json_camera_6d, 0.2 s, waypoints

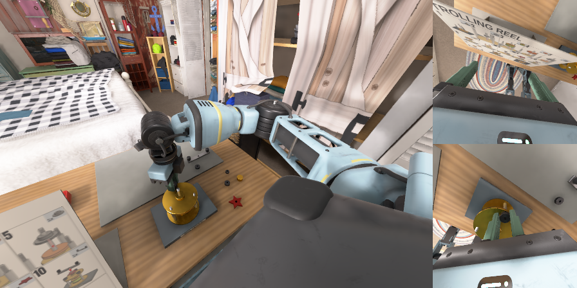R -140 129 467, -2 77 63, 16 -62 76, 21. L -426 148 79, 0 78 63, 75 -42 52, 110. Base. Head -42 39. Camera 503, 0 -78 -63
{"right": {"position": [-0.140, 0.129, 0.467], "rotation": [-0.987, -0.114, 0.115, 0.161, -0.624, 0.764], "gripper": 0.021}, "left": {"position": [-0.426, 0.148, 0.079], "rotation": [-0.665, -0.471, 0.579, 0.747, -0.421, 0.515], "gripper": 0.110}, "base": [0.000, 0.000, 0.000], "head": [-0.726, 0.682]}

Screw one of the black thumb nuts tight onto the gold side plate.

{"right": {"position": [-0.136, 0.129, 0.467], "rotation": [-0.791, -0.391, 0.470, 0.611, -0.504, 0.610], "gripper": 0.014}, "left": {"position": [-0.425, 0.147, 0.078], "rotation": [-0.665, -0.472, 0.579, 0.747, -0.419, 0.517], "gripper": 0.110}, "base": [0.000, 0.000, 0.000], "head": [-0.732, 0.681]}
